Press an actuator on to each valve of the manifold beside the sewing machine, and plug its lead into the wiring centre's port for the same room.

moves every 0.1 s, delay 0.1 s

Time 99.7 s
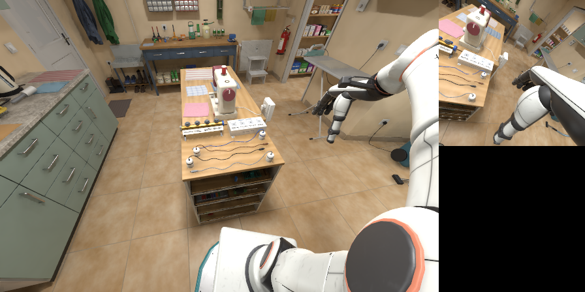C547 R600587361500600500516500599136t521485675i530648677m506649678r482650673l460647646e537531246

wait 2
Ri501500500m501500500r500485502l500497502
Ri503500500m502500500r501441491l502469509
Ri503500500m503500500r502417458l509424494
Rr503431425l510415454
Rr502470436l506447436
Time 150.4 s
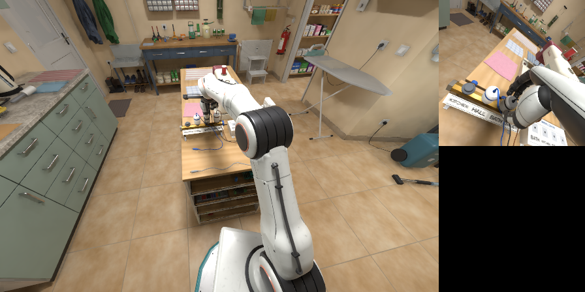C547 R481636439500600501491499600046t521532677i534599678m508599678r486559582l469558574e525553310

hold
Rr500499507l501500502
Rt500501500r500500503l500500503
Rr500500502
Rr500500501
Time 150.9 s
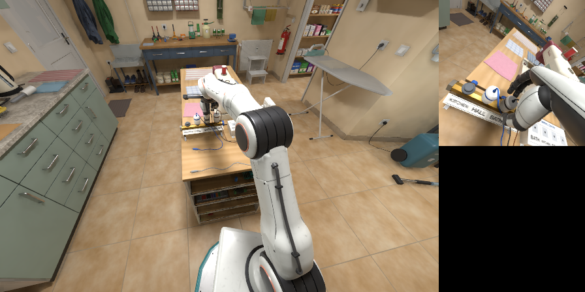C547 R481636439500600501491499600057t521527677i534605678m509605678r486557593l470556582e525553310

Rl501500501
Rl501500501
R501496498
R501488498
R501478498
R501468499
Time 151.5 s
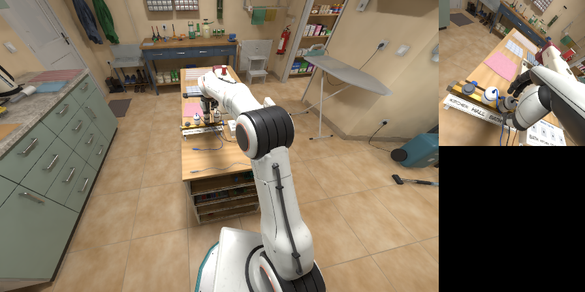C547 R482633439500600501491499600056t521528677i534605678m509605678r486557594l470556584e525552309

R501463499
R503458497499501500500
R508461493499502500500
R520474484500504500500
R531491475500507500500
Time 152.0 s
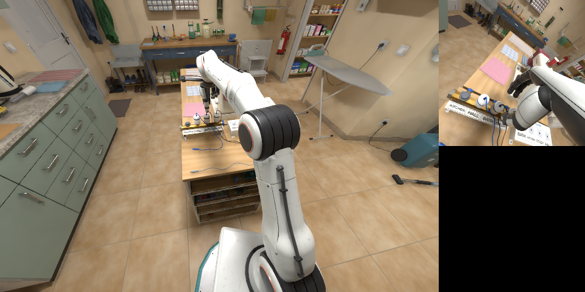C547 R484613437500600501493499600056t521528677i534605678m509605678r486557594l470556584e526550307

R536501471499509500500
R537504471499509499500
R537504471499509499500
R538501472499509499500
R538500474499509499500
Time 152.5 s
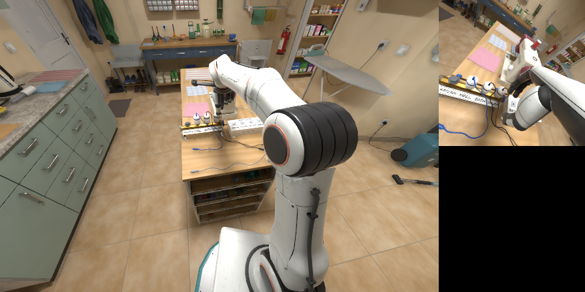C547 R503614422499600501509499600056t521528677i534605678m509605678r486557594l470556584e534539291

R538501474499509499500
R537504474499509499500
R538507475499509499500
R540510476499509499500
R540512478499509499500
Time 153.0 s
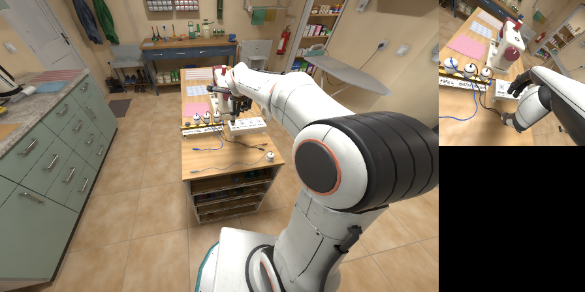C547 R521616411500600501525499597056t521528677i534605678m509605678r486557594l470556584e540533277

R539514477499509499500
R539515477499509499500
R539512476499509499500
R540510476500510499500
R539510477500510499500
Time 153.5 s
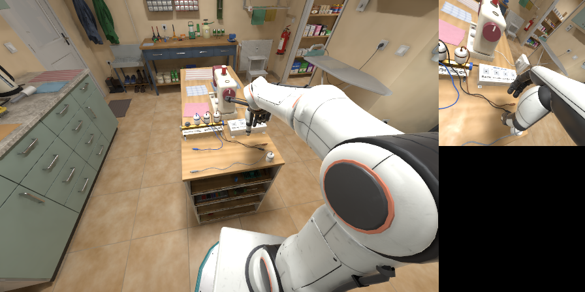C547 R542623398500600500541500591056t521528677i534605678m509605678r486557594l470556584e543531266

R538513477499509499500
R538514479499509499500
R538514479499510499500
R538514479499509499500
R535516479500508499500
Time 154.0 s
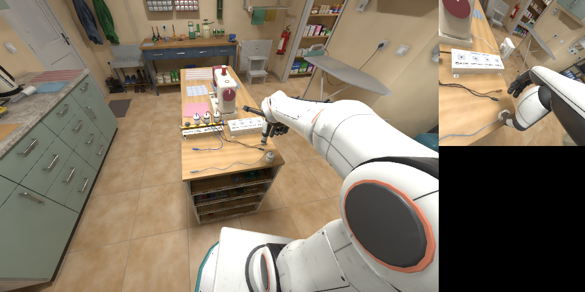C547 R564631386500600500558500582056t521528677i534605678m509605678r486557594l470556584e544530259

R524523485500506499500
R511528493500503499500
R505527498
R502519500500501499500
R501508500
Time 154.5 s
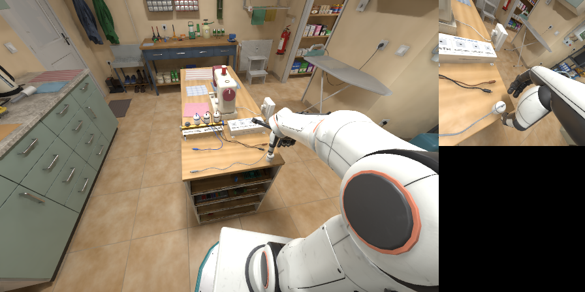C547 R574643381500600500564500577056t521528677i534605678m509605678r486557594l470556584e545530260

hold
R500499499
hold
R500501499
R500505500
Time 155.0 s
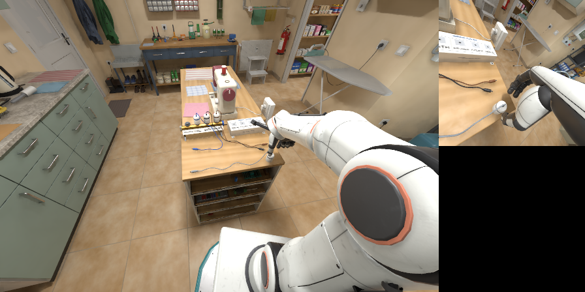C547 R574645381500600500564499577056t521528677i534605678m509605678r486557594l470556584e545530262

R500511501
R500517501
R499522501500499500500
R499524501
R500523501500500500500
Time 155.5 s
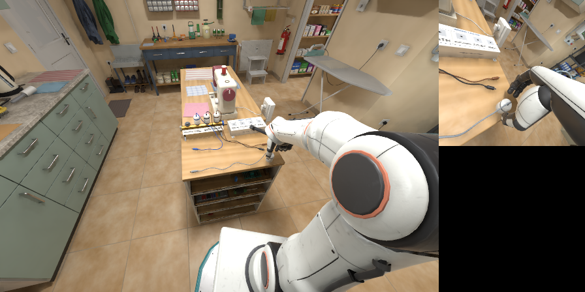C547 R573654382500600500563500577056t521528677i534605678m509605678r486557594l470556584e546531267

R501519500
R501513499
hold
R500500499
hold
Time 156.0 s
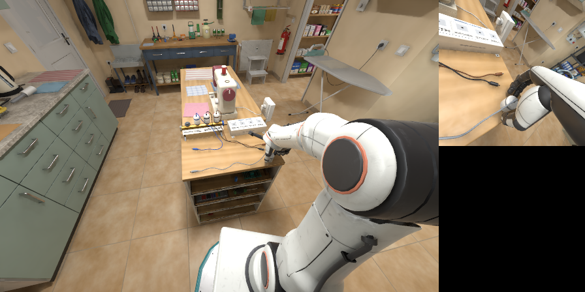C547 R573661382500600500564500577056t521528677i534605678m509605678r486557594l470556584e546532273

hold
Rt500503500i500497500m500497500
Rt500505500i500496500m500495500
Ri500496500
Rt500504500i500496500m500496500
Rt500504500i500496500m500496500
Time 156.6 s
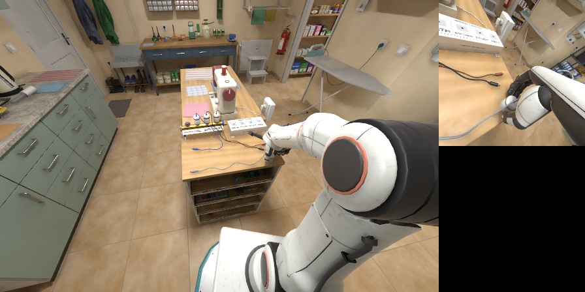C547 R573661382500600500564500577047t522532677i534601678m509600678r486557594l470556584e546532273

Ri500496500m500496500
Rt500504500i500496500m500496500
Rt500504500i500496500m500496500
Rt500504500i500496500m500496500
Rt499504500i500496500m500495500
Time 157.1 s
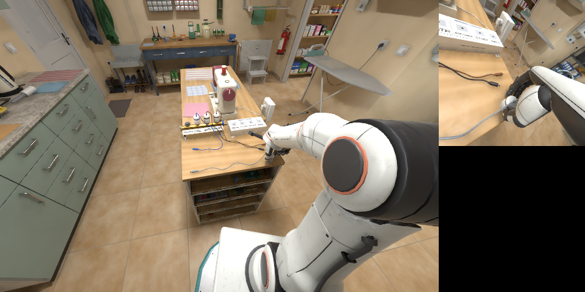C547 R573661382500600500564500577035t522538677i534594678m509594678r486557594l470556584e546532273

Rt499499500i500496500m500501500
Ri500495500m500501500
Rt501509498i500497499m500496498r500500499
Rt502523494i499493497m500489496r500500496l500500497
Rl501500496
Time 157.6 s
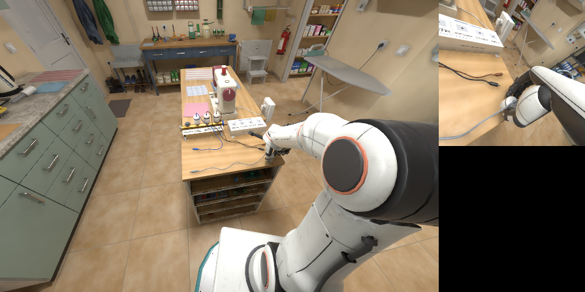C547 R573661382500600500564500577032t521539677i534591678m509593677r486557593l470556584e546532272

Rt502523493i498490497m499489496r500500496l501501496
R500498500t502524493i498489497m499488496r500500496l501501496
R499492500r500501496
R497484501r500501496l500501497
R495476503t502524493m500487496r500501496l500501497
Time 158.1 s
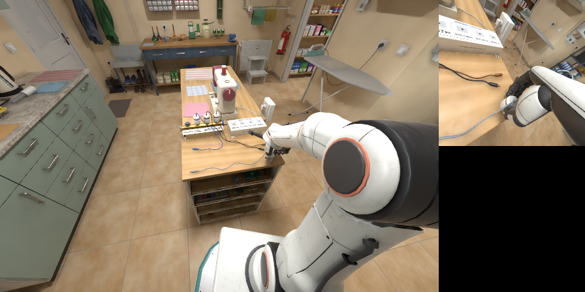C547 R573659382500600500564500577029t522541676i534591677m508593678r486557586l470557578e546532272

R491472504t502526492i498488496m500486495r500501496l500501497
R483470505500496501500t502529491i498486496m500485494r500501496l500501497
R475473506500493501500t503533489i498485495m499483493l500501497
R469478508500490500500r499502498
R465484509500487500500l500501499
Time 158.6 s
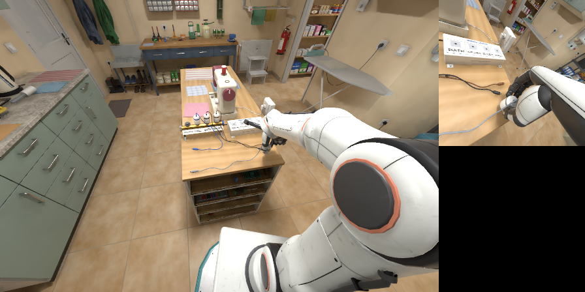C547 R564645385500600501558499581029t522541676i534590677m508592678r486558581l469559573e545531265

R464485510500486501500r499502499
R466485509500487501500
R466484507500487501500
R465484506500487501500t503534488i497484495r500501499
R464484506500486501500
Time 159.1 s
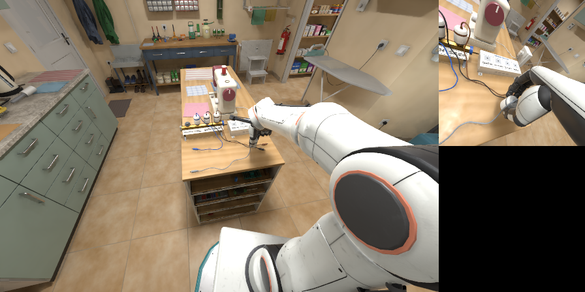C547 R545637390501600500537499593029t522542676i534590677m508592678r485560580l469560572e544530262

R465485505500486501500
R466485505500487501500
R465485506500487502500
R465487507500487502500
R464489507500487501500
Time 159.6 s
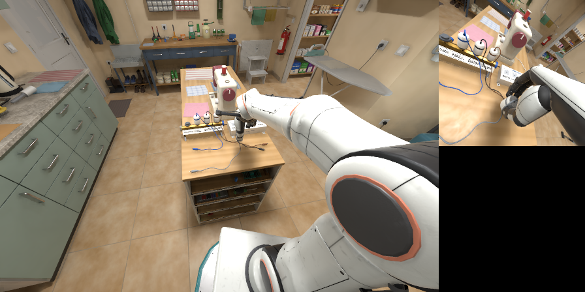C547 R526629393501600500513500599028t522542676i534590677m508592678r486561579l469560572e543530263

R464491507500486501500
R464493507500486501500
R464494507501487501500
R463494507501487502500
R463495506500487502500
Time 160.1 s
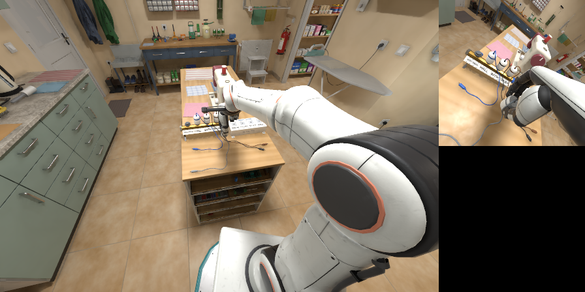C547 R506625397501600500488500599028t522542676i534590677m508592678r486561579l469560572e541531268

R463495506500487501500
R463495505500487501500
R462494505501486502500
R463494505501487502500
R464494505500487501500
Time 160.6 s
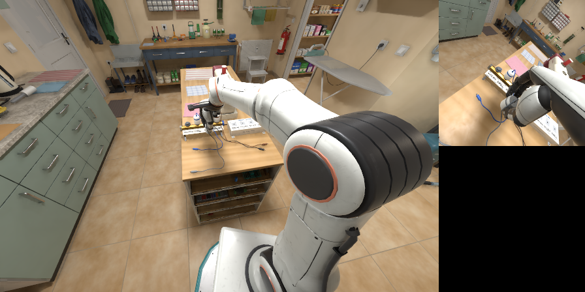C547 R485622401501600500463500593028t522542676i534590677m508592678r486561579l469560572e537533276

R462495506500487501500
R463496508500487501500
R467496513500487502500
R473496520500488502500
R478497528501490502500
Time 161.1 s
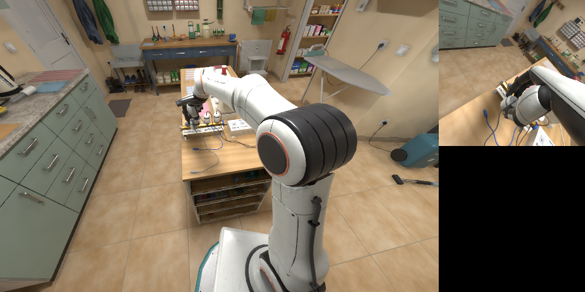C547 R465620406501600500441501581028t522542676i534590677m508592678r486561579l469560572e530538287

R481497533501491501500
R484498534500491501500
R485500534500491502500
R486502534501492502500
R487505532501492501500
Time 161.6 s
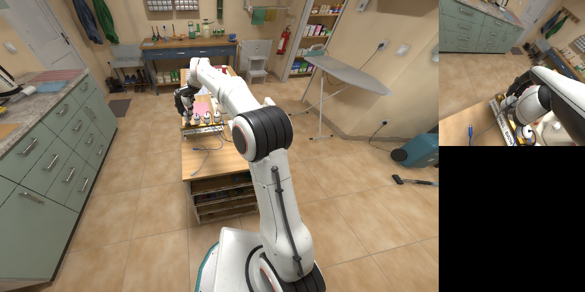C547 R454619424500600499427501569028t522542676i534590677m508592678r486561579l469560572e523551307

R492515523501495501500
R496522516501498501500
R500521509
R501516504
R501508501
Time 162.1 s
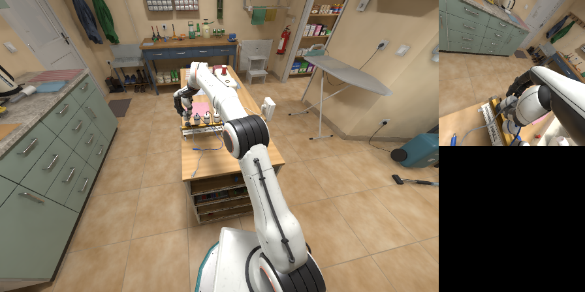C547 R451628433500600499423501564028t522542676i534590677m508592678r486561579l469560572e518566320

hold
hold
hold
R501499498
R502501497
R502503496
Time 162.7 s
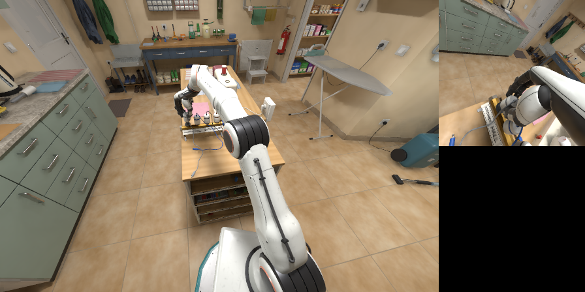C547 R451630434500600500423500564028t522542676i534590677m508592678r486561579l469560572e518566320

R501503496
R500503497
R501503498500499500500
R501503499
R501502499
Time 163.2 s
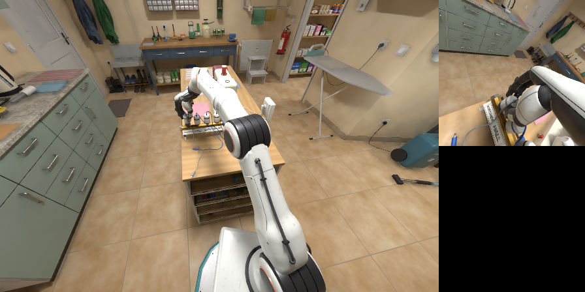C547 R451632433500600500423500564028t522542676i534590677m508592678r486561579l469560572e519564319

R501503498
R501502498
R501501498
R501501498
R501502498
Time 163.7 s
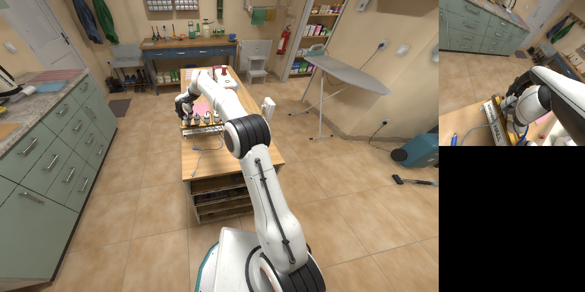C547 R451634433500600500423500563028t522542676i534590677m508592678r486561579l469560572e519564319

R501502499
R501502499
R501501499
R501502499
R501503499
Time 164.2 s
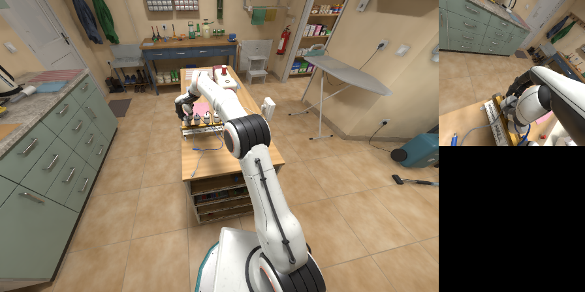C547 R451635433500600500423500563028t522542676i534590677m508592678r486561579l469560572e519565319

R501505500
R502505500
R502506500
R502507500
R502508500
R501499499500500500500
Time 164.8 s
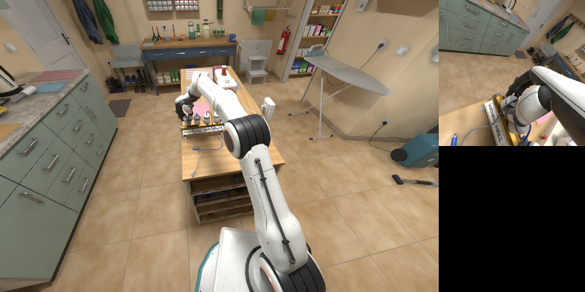C547 R450636433499600501423499563028t522542676i534590677m508592677r486561579l469560572e519565320

R502499500
hold
R502499500
hold
hold
hold
R502498500
R502497500
R502496500
R502495500
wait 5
R501498499
hold
